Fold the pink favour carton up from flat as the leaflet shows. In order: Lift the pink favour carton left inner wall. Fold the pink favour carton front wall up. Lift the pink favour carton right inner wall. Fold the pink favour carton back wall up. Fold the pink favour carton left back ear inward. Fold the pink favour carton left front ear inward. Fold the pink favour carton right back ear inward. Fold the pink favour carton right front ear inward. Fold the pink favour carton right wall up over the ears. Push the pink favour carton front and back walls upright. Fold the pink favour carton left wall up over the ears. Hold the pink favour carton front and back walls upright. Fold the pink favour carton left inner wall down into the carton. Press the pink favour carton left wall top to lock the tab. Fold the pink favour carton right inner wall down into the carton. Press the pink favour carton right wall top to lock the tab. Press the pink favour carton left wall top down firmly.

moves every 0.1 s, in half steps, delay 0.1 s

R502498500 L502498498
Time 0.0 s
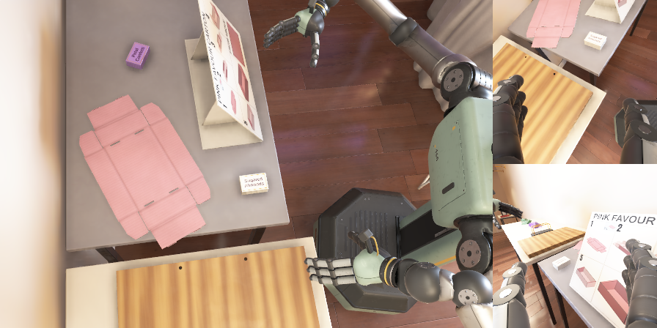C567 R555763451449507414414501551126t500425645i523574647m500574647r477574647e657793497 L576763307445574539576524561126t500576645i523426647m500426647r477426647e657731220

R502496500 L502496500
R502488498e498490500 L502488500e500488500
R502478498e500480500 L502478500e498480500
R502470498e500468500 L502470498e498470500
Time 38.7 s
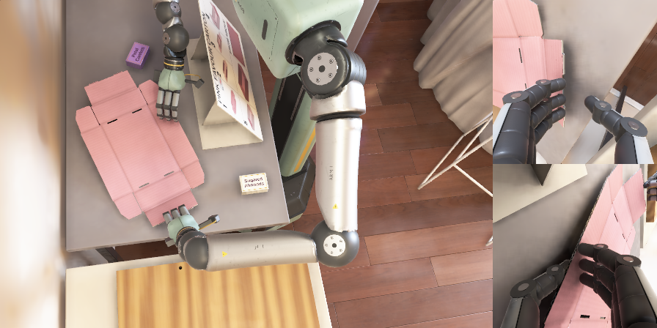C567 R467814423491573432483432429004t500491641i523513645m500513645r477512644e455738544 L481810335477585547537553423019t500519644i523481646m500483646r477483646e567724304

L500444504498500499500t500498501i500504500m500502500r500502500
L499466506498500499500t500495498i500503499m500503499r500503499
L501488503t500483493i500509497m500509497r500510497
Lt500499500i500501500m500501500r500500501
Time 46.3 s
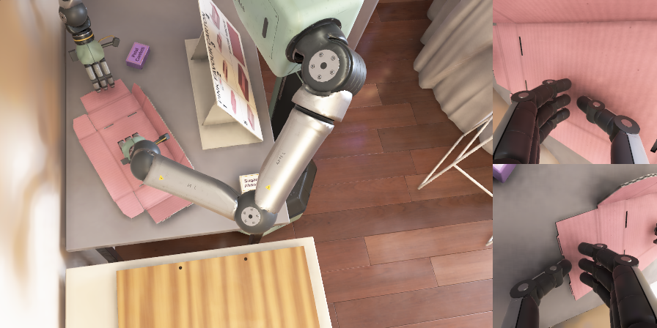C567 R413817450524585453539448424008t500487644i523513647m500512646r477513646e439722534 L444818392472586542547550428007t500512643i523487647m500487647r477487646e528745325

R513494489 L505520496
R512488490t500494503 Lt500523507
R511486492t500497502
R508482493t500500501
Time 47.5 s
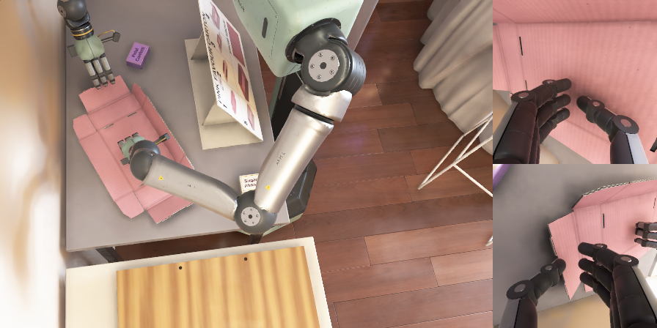C567 R416806446524585454539448424015t500480646i523513647m500512646r477513646e439719536 L444817392472586542547550427008t500512644i523487647m500487647r477487646e528745324

R517492475t500514496 Lt500526506
R507500490t500509497i500502500m500503500r500502500
R491502513t500503499
R475514534t500496501m500502500
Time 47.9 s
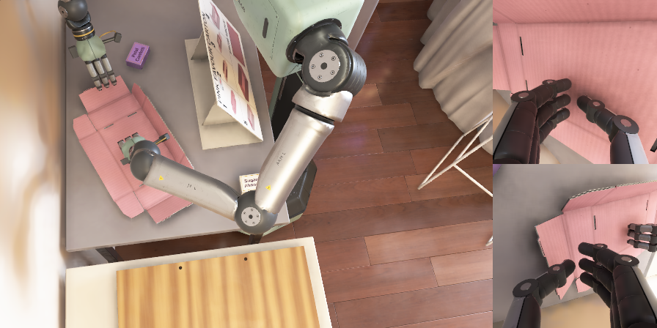C567 R417805445525585453539447425005t500492642i523514647m500514646r477514646e439718536 L444817391472586542547551428007t500511643i523487647m500487647r477487646e528745325

R470534545t500493502
R481552533498500499500t500492502 Lt500527506
R497554505496500498500
R512538481490500497500
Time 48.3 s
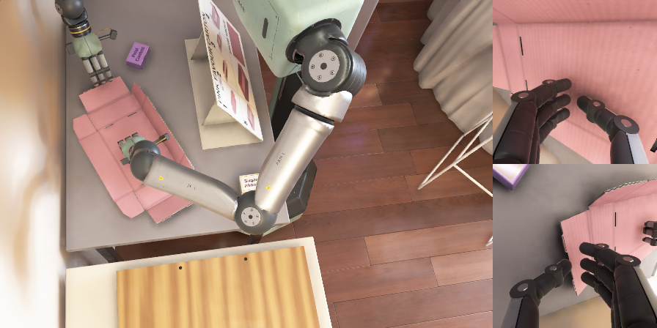C567 R412814452526584452539445426012t500485644i523515647m500515646r477515646e439721535 L444817392472586542547550428008t500512643i523487647m500487647r477487646e528745325

R523512469482498495500
R523490469476498494500i500499499
R519482476472496497500t500505499i500497499m500498500r500498500
R514486487476496499500t500513495i500493498m500494498r500494498
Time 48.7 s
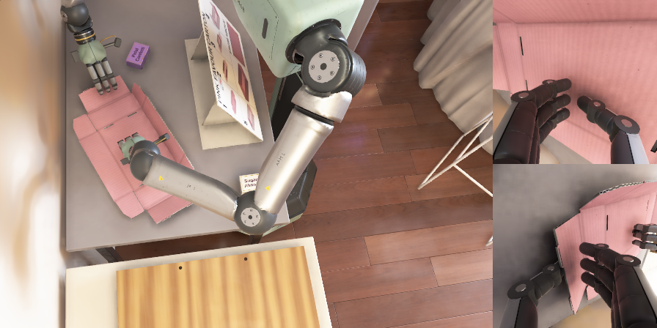C567 R417813445530573438539432438012t500484644i523514646m500514646r477514646e442724537 L444817392472586542547551428008t500512643i523487647m500487647r477487646e527745325

R504496497488498498500t500523489i500488496m500488496r500488496
R500502500t500528483i500485493m500485493r500485493
Rt500522486
Rt500522487i500487495m500487495r500487495
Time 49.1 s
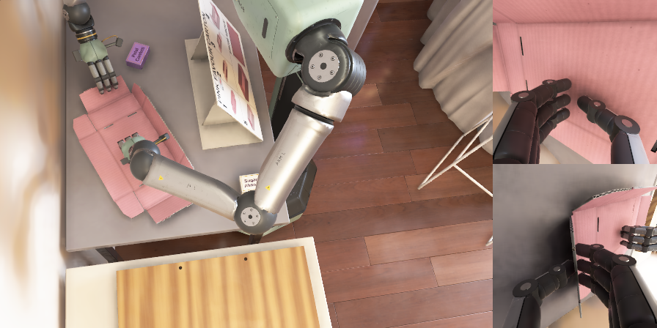C567 R417814445531570436538429441000t500493641i523508644m500508644r477508644e442725537 L444817392472586542547550428008t500512643i523487647m500487647r477487646e527745325

hold
hold
Ri500487494r500487494
R498500499
R497500496
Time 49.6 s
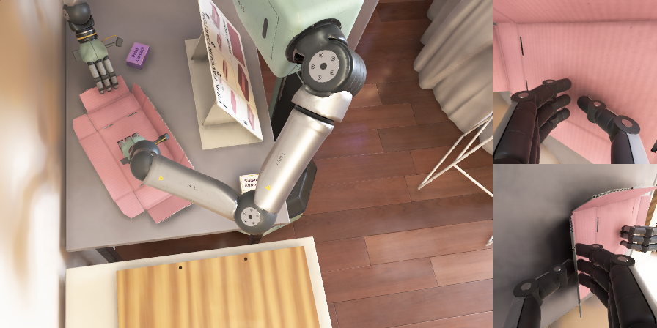C567 R417813446531570436538429441000t500493641i523508645m500508645r477508645e442725537 L444817392472586542547551428008t500512643i523487647m500487647r477487646e527745325

hold
hold
L509498491
L508476489t500528506i500499500m500498500r500498500e503484486
